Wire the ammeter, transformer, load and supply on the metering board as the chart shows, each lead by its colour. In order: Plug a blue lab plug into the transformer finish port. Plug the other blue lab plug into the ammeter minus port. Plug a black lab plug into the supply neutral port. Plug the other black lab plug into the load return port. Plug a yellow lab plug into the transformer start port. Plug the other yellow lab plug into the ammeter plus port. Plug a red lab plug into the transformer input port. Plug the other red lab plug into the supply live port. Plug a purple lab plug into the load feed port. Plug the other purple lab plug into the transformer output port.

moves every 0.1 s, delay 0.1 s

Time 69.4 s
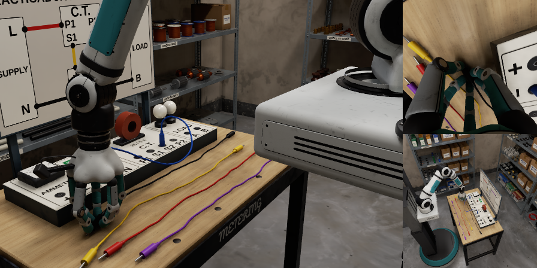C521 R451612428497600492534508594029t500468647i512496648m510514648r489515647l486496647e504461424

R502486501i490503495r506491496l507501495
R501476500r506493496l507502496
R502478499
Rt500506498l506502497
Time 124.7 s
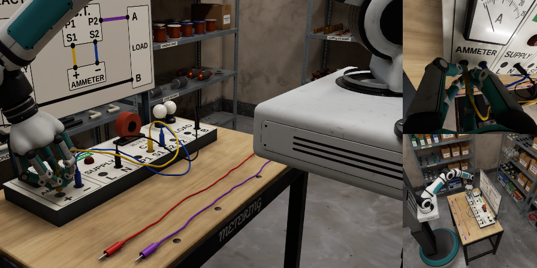C521 R432597441535593509591464521010t500475643i507496646m505505643r495505644l492496646e493481424

R501503500
R501507500
R501510500r517478479
R501510500m484479480
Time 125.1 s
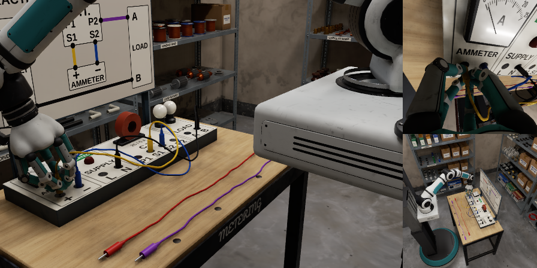C521 R432598441535593509591464521010t500475643i507496646m505505643r495505644l492496646e493482424

R502510500l530511475
R502510500i470511475
Rr517477478
Rt500514493
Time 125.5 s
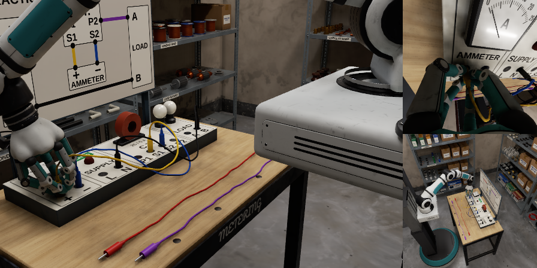C521 R431600441535593509591464521010t500476643i507497646m505506644r496506645l492497646e492484424

hold
hold
R503502500
R503499500
R503497500
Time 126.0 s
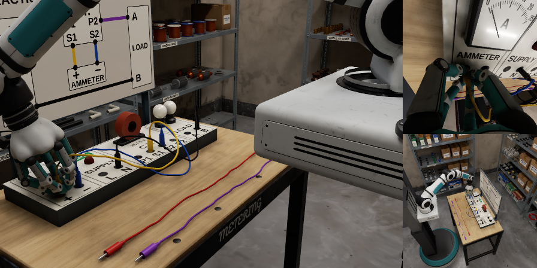C521 R431600441535593509591464521010t500476643i507496646m505506644r496506645l492497646e492483424

R502496499m483478479
hold
hold
R502500500
R502503500m484479479
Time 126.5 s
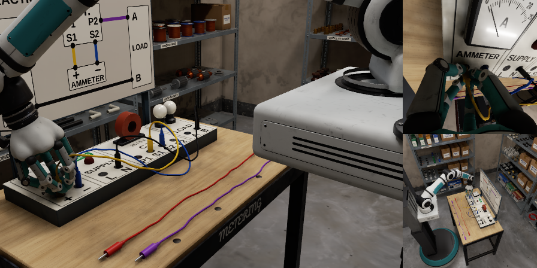C521 R431600441536593509591463521010t500475644i507496646m505505644r496505644l492496646e493483424

R502503500t500511495i481508483m489487487r511486486l520508483
Rt500504500i502501495m501503498r498503497l499501495
Rt500498503i518496501m510515502r490515502l484496500
Rt500497503i518495501m510515503r489515502l483495501
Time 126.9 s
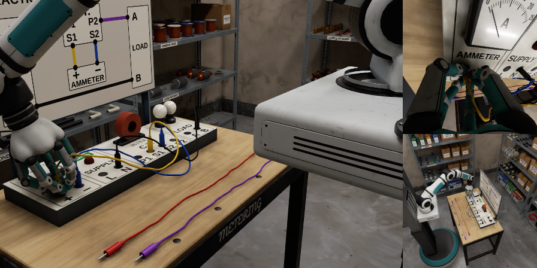C521 R431600441535593509591464521014t500475644i510496645m506508643r494508644l490497645e492483424

Rt500497503i515495502m509512503l485495502
Rt500496503i507498501m506509503l492497502
Rm507508503r498502501l497499501
Rt500495502m507508502
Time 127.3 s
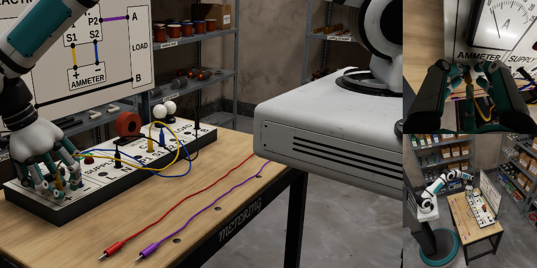C521 R431600441535593509591464520034t500475646i526492646m512519645r484522646l474492647e492483424

R502500500t500495502m507506502
R500499500499500500500m507505502
Rt500495502
Rt500495502m506502501
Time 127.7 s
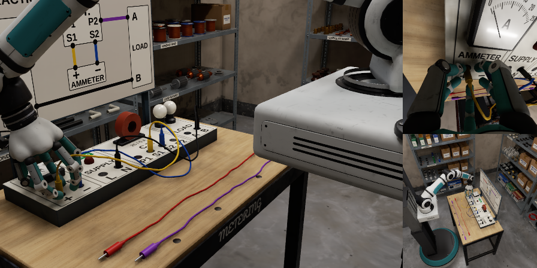C521 R431600440535593508591464520039t500474646i526492647m516524647r484522647l474492647e492483424

hold
Rt500494502m505501501
R501499501m505501501
R501497501m505500501
R501492501
R501482501m504499500
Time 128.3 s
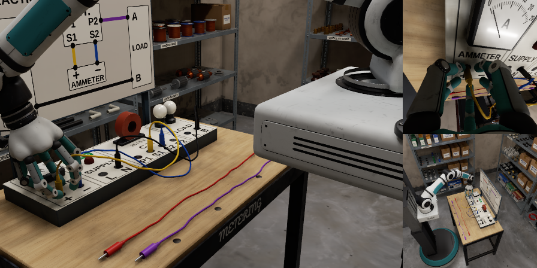C521 R431599440535593508591464520042t500471648i526492647m517524647r484522647l474492647e492483424

R502470501t500500499i501499500m504500500r499501500l499499500
R504456502500499500500t500499499i505498500m505504500r497504500l495498500
R510447505500496500500t500499499m501504500
R524453513500487501500t500499499m498502499
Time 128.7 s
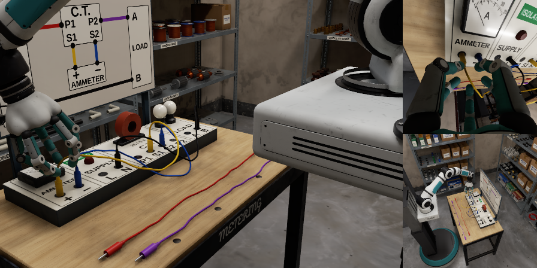C521 R432584441535593508591464522047t500468647i528491647m522525647r482524647l471491647e496475424

R537467520499477502500
R542482522498469503500
R541494522498464503500
R539499521498462503500
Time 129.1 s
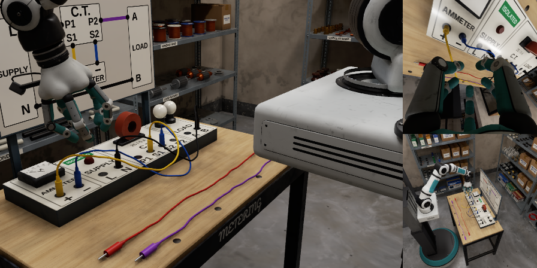C521 R447572450525595518577469556049t500468647i531490647m520527646r481526647l469490647e510454424

R539499520497462502500
R539498520497462502500
R539498521497462502500
R538499521496463501500
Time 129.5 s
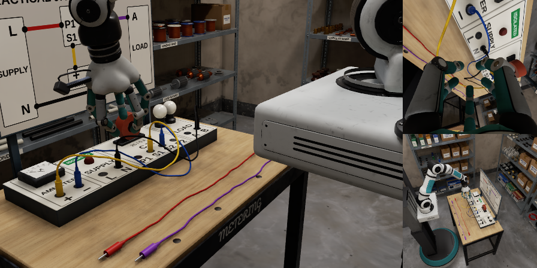C521 R463572460508597524533474591049t500468647i531490647m520527646r481526647l469490647e526441425

R535499520496465500500
R532499518497468499500
R530499516497470499500
R529499516497471499500
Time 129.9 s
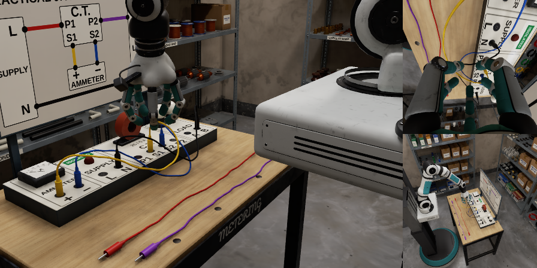C521 R477572468497598520483480597049t500468647i531490647m520527646r481526647l469490647e539435428

R528499516497473499500
R527499515498473499500
R526500516498473498500
R527501517498473498500
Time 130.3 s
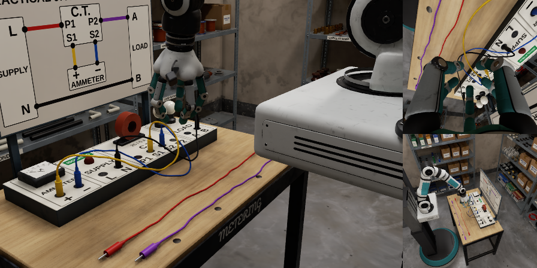C521 R489572475491599513445484582049t500468647i531490647m520527646r481526647l469490647e548432430

R527501517498473498500
R527501518498472497500
R527503520499469497500
R528504522499467496500
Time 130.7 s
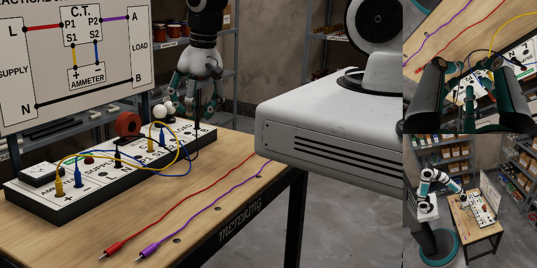C521 R500573483490599505415489552049t500468647i531490647m520527646r481526647l469490647e552432434

R530505524499465496500
R532507526499463496500
R532508527500462495500
R532508527501461495500
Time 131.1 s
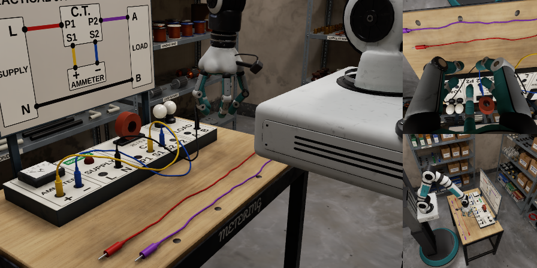C521 R513576494495600499400495500049t500468647i531490647m520527646r481526647l469490647e553433442

R531507527502461495500
R531507527503462496500
R532508527503462496500
R533509528503462496500
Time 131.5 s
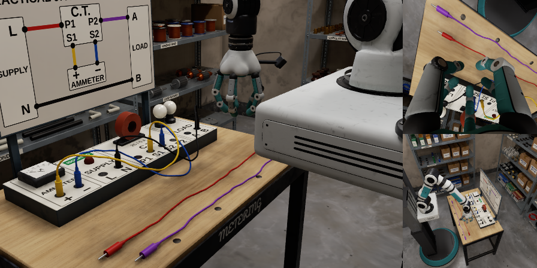C521 R527580507501600501417501444049t500468647i531490647m520527646r481526647l469490647e555436450

R534515529503465497500
R534523529504470498500
R527531523503481498500
R517535514502491499500
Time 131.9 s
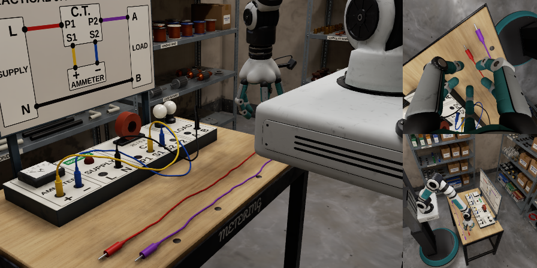C521 R541589520503600505453506412049t500468647i531490647m520527646r481526647l469490647e558441460

R507531506
R502522501
R500511499
hold
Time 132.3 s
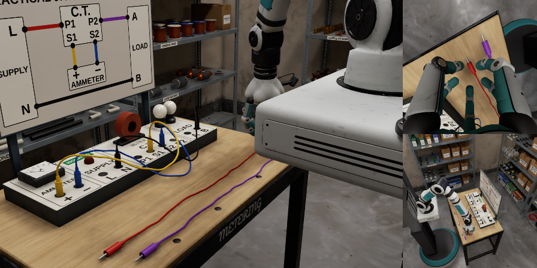C521 R544601523503600506457507410049t500468647i531490647m520527646r481526647l469490647e557449470

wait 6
R500499499
hold
hold
R499504496500504500500
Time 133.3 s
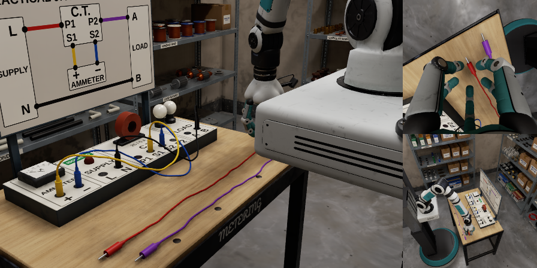C521 R544601523503600507457508410049t500468647i531490647m520527646r481526647l469490647e557450471

R497509494500509500500
R496510494500511500500
R497509494500511500500
R499512495
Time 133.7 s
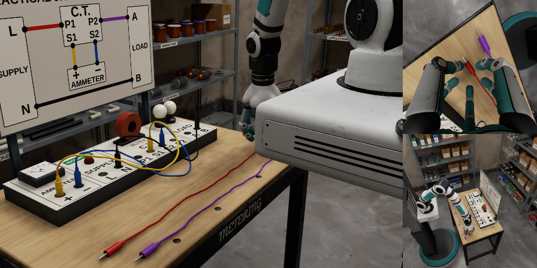C521 R542605521504600506446508416049t500468647i531490647m520527646r481526647l469490647e555452473

R500514498
R500512500
R501510499
R501507499
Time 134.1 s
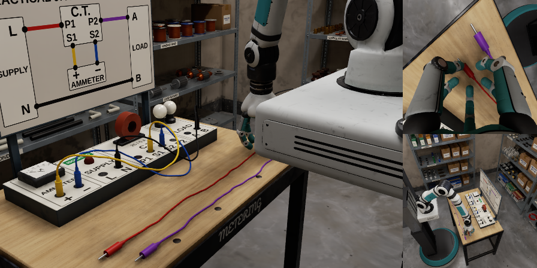C521 R542610520505600506443507418049t500468647i531490647m520527646r481526647l469490647e553455475

R500505499
hold
R500503498t500499500i497501500m498498500r503497500l504501500
Ri495502500m497497500r503496500l505502500
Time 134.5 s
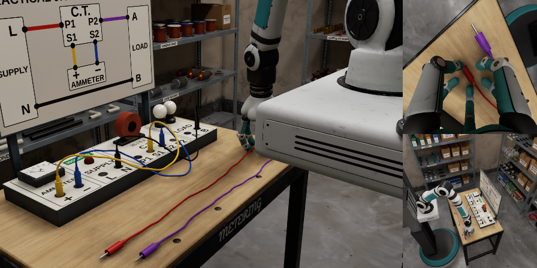C521 R542612520505600507443508418050t500466647i531490647m519526646r481526646l469490647e553456476

Rm497497500l505502500
Ri495502500m497497500r503497500l505502500
Rt500499500i495502500m498497500r503497500l505502500
Ri495502500m498497501r503497501l505502500
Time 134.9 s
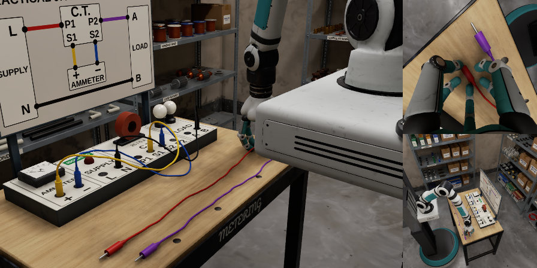C521 R542612520505600507443508418043t500465646i525492647m516523646r484522646l475492647e553457476

Ri495502500m498497501r503497501l506502500
Rt500499501i495502500m498497501r503496501l506502500
Ri495501500m497496500r503496500l506502500
Ri494501500m497496500r504495500l506502500
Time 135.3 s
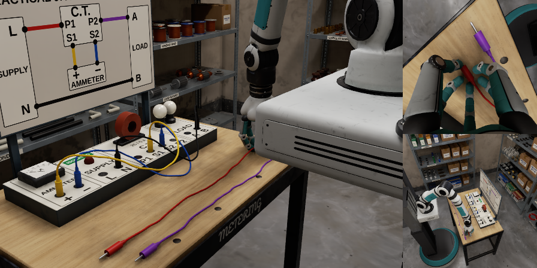C521 R542612520504600506443507418039t500464646i520494647m515520647r487518647l480494647e553456476

Ri494502500m497496500r504495500l506502500
Ri494502500m497496500r503496500l506502499
Ri494502499m497496500r503495500l507502499
Ri498501499m497496500r503495500l504501499
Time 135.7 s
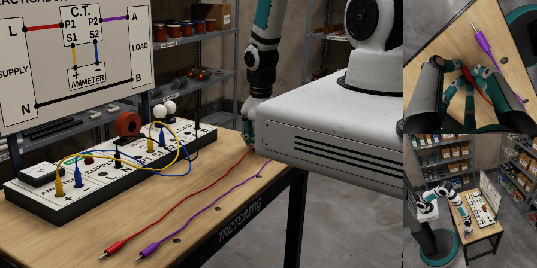C521 R542612520505600506443508418031t500464647i514495647m511515647r491512647l487496647e553457476

Rm497496500r500499500l501500499
Rm496495500r500500499
R502500499t500504499i494502497m498497498r503496497l506502497
R501495499t500506498i491503495m496495496r506493496l510503495
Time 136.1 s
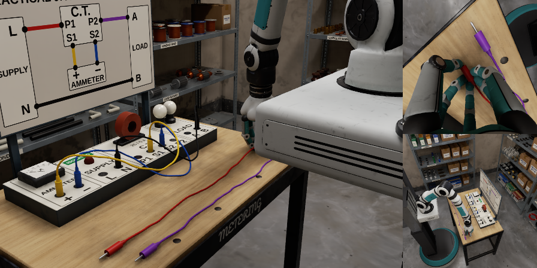C521 R542612520505600506443508418027t500463647i514495648m508511647r492511647l488496647e553456476

R501487500
R501477500i491503496
R501478499
R500489499
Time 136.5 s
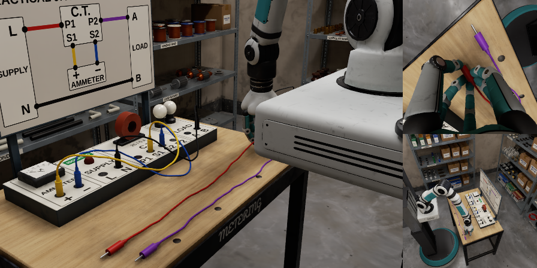C521 R542606520504600506443508418024t500465646i513496647m508511647r493510647l489496647e554453473

R500497499r504493496
hold
hold
R495492491t500510497i484505490m492490492r509487491l516506491
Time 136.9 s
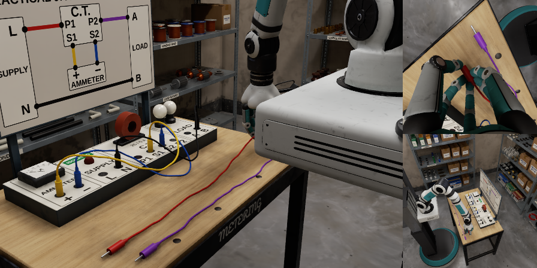C521 R542604520504600506443508418024t500465646i513496647m508511647r493510647l489496647e555451471

R487483482t500518493i474508481m486481484r515479482l526509482
R478473473499499501500t500523489i468510473m482476477r519473474l532511473
R471466468497496502500i468510474
R466463471494493504500t500518491i467511473m484479480r518476476l532511472
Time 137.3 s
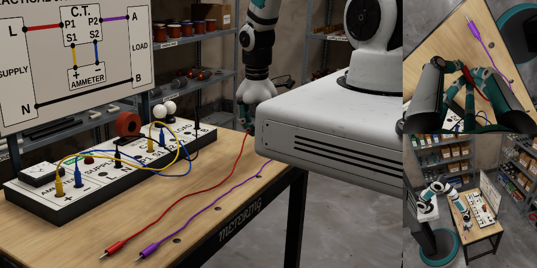C521 R537597513504600506444507418018t500470645i512496647m507509645r494508645l490496647e553445464

R462463477492490505500t500514493i473510478m486481482r516479479l529512476
R458464484491488505500i472510478m485481482
R454466489490488505500
R450471491490488505500l529512475
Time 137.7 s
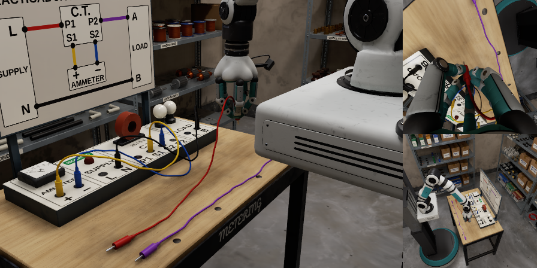C521 R520581502498600496456496410010t500475643i509496645m505505642r496504644l493495646e552437451

R446477492490488504500i472511477
R444485492489488504500r517478478
R442492491489488504500
R442497491490489503500l530512475
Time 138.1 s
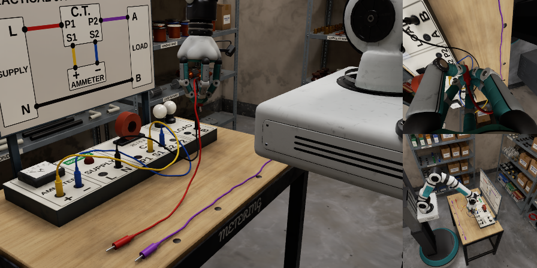C521 R496571497495598481473480406010t500475643i508496645m505505643r496505644l493495646e545440451

R442501492490489503500
R444510492490489503500
R449520492491490502500t500515493
R464529494494494501500
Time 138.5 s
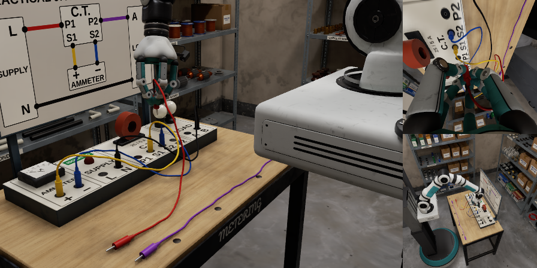C521 R467573492498593464492464407010t500475643i508496645m505505643r496505644l493495646e526456458

R480535497497497501500i471511476m484480481
R493531499t500515492l530513474
R499523500r517477478
R501511500
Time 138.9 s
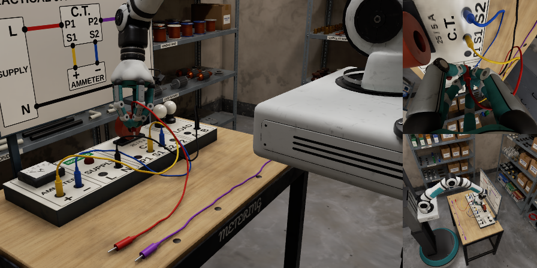C521 R459585490500592460497460409010t500475643i508496645m505505643r496505644l493496646e520465462

hold
R502500500r518477477
Rl531513474
hold
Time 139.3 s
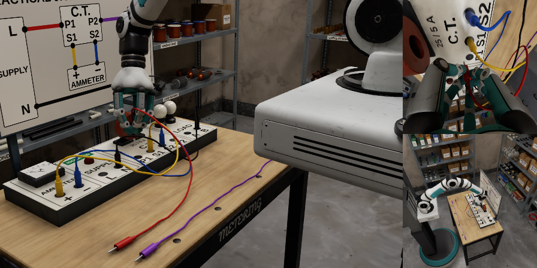C521 R459588490499592460497460408009t500475643i508496645m505505643r496504645l493496646e519466463

hold
Rl531513473
R502498501i470511476
hold
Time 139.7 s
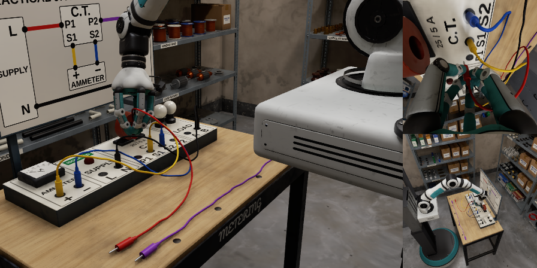C521 R459589490499592460497460408009t500475643i508496646m505505643r496504645l493496647e519466463

R501499500
Rt500514493i472510478m485481482r517478479l529512476
Rt500510495i477509483m488485487r514482484l525510481
R503501498t500506498i482507488m491489492r511487489l519509487
R506503495501500501500t500502499i487505492m494494495r507491493l514507491
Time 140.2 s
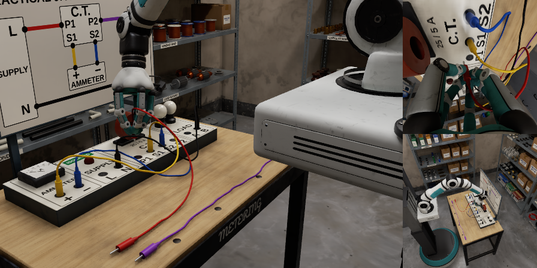C521 R459589491499592460497460408010t500475644i508496646m505506644r496505645l493495647e519466463

R508506492502500501500t500499501i492504496m496497499r504495497l509505495
R510507490502500500500m496497498
R507508490502500500500r505494496l510506494
R502507492t500503499i490505494m494494496r506492495l512506494
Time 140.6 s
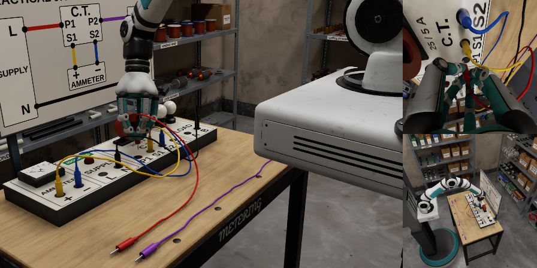C521 R462591487498592462497462408014t500472645i509495647m507507646r495506646l492495648e520464461

R499506494t500504498i489505493m494493495r507491494l514507493
R498506495t500505498i488506492m493492494r508490493l515507492
R498506496t500506498i486506491m492491493r508489492l516508491
R500506498t500504499i488506493m493492495r507490493l515507492
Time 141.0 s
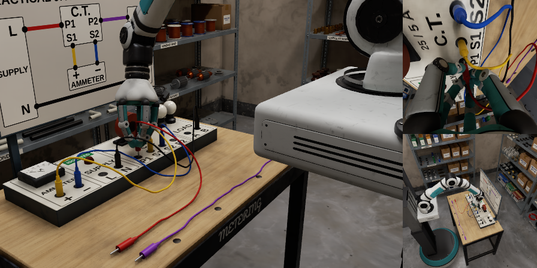C521 R462594485498593463497463407014t500473645i508496647m507507646r496506647l493496649e519465461

Rt500501500i491504495m495495496r505492495l511505494
R502504499t500501500m495494496l512506494
hold
hold
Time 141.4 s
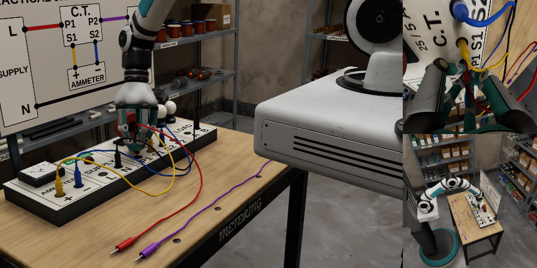C521 R461596484498593463497463407014t500473645i508496647m507508646r495507647l493496649e518466461

hold
hold
hold
hold
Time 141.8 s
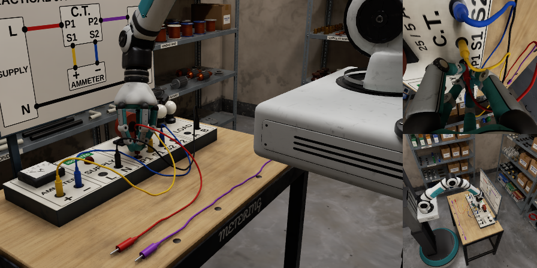C521 R461596484498593463497463407014t500473645i508496647m507508646r495507647l493496650e518466461

R501504500
R502508501
R502510501
R501510500t500502499i490504494r506491494
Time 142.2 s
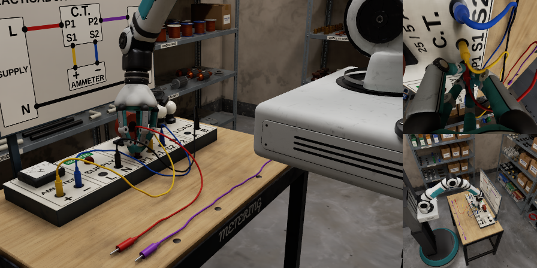C521 R462598484498593463497463407014t500473645i508496647m507508646r495507647l493496650e518467461

R501509499t500503499i489505494m493492495r507490493l513506493
R501507500t500504499i488505493m492491494r507489492l514507492
Rt500505499i487505492m492490493r508488491l516507491
R501504499t500505499i486505491m491488492r509486491l517507490
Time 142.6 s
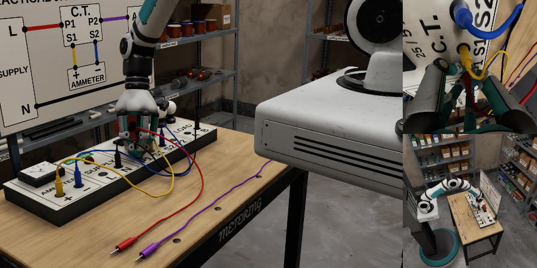C521 R462601485498593463497463407014t500474644i508497647m507509647r496507647l494497650e517469462

Rt500505498i485505490m490487491r510485489l518507489
Rt500506498i483505489m489486490r510484488l520508488
Rt500507497i482506488m488485488r511483487l521508487
R501505499t500508497i481506487m488484488r512482486l522508486
R501507499i480506486m487483487r512481485l524509485
Rt500509497i479506485m487482486r513480484l525509484
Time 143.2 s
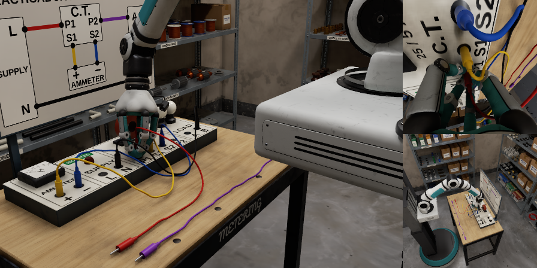C521 R462601485498593464497464407013t500476644i507498647m507509647r496508648l495498650e517469462

Rt500509496i478507484m486481484r514479483l526509482
Rt500510496i477507483m485480484r514478482l527510481
Ri476507482m485479483r515477481l528510480
Rt500511495i475507481m484479482r515476480l529510479
R501502498t500512495i474508480m483478481r516475479l530510478
R501499498t500513494i473508479m483477479r516475477l531511477
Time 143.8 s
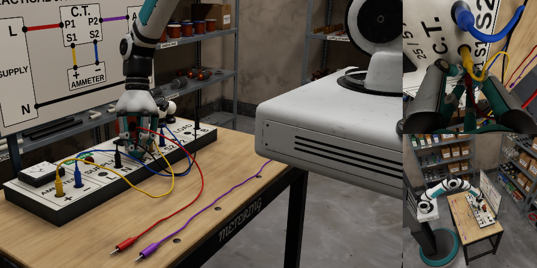C521 R462601485498593464497464407012t500476643i507498647m507509647r496508647l495498650e517469462

R501497498i472509477m482476478r517474476l532512475
R501496499t500515492i471509476r518474475l533512474
Rt500516492m481476477r518473475l534513473
Rt500517491i470510474m481475476r519473473l535514471
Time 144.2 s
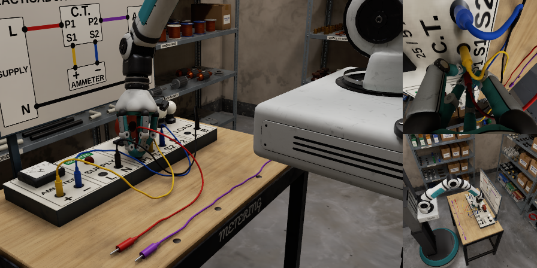C521 R462601485498593463497463407012t500475644i507497647m506507646r497506647l496496650e517468462

R501497499t500518490i469511473m480475475l536515470
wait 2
R501501499
R501504499t500518491i470511474m481476476l535514471
Rt500513494i480507483m487484484r512482482l521509485
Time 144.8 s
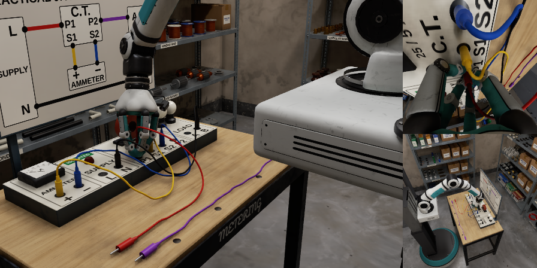C521 R462601485498593463497463407011t500475644i507497647m506507646r497506647l496497650e517468462

R501503499t500504500i502500496m499501496r498502497l500502494
Rt500498502i517495499m509513500r487517501l481496497
Rt500497503i520493501m509513501r488514500l479494498
Rt500496503i519492502l481494499
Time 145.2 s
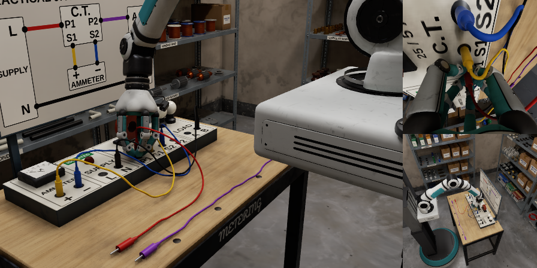C521 R462601485498593464497463407023t500476644i515496645m510514645r490515646l488496646e517469462

Rt500495503i514494501l490496500
Rt500494503i509496500
Rt500494503i505498500
R502501500t500493504i502499501
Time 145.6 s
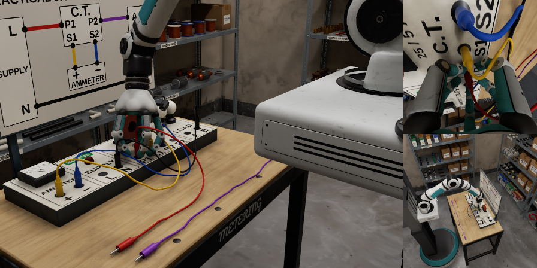C521 R462601485498593464497463407036t500476645i532489646m516521646r484522646l474491646e517469462

R502500501t500492504i499500501
Ri497501501
Rt500492503i496502500
Rt500491503i496502500
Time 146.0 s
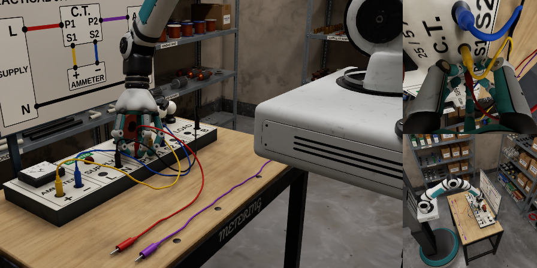C521 R462600485498593463497463407036t500475646i531490647m516521646r484522646l474491646e517469462

Ri496502499
Rt500491503i496501499
Rt500490503
Ri497500500
